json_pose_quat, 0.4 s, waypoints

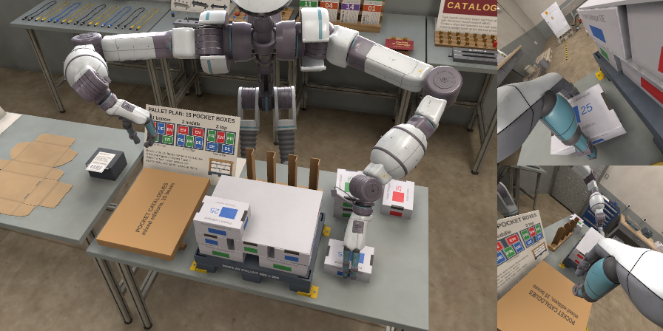R 475 -421 1086, 0 0 -100, 12 99 0, 20, tips 22 38 153, 30 78 155, 6 78 154. L 737 288 770, 0 -1 -100, -98 18 0, 119, tips 22 14 152, 30 -130 154, 6 -130 155. Base. Camera 1657 38 2035, -74 -6 -67, -4 100 -5
{"right": {"position": [0.475, -0.421, 1.086], "rotation": [0.003, 0.062, 0.998, -0.002], "gripper": 0.020, "thumb": [0.022, 0.038, 0.153], "index": [0.030, 0.078, 0.155], "middle": [0.006, 0.078, 0.154]}, "left": {"position": [0.737, 0.288, 0.770], "rotation": [0.001, 0.641, -0.768, 0.003], "gripper": 0.119, "thumb": [0.022, 0.014, 0.152], "index": [0.030, -0.130, 0.154], "middle": [0.006, -0.130, 0.155]}, "base": [0.000, 0.000, 0.000]}

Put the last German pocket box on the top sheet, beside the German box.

{"right": {"middle": [0.006, 0.079, 0.155]}, "left": {"position": [0.737, 0.287, 0.771], "gripper": 0.110, "thumb": [0.022, 0.008, 0.153], "index": [0.030, -0.123, 0.155], "middle": [0.006, -0.121, 0.154]}}
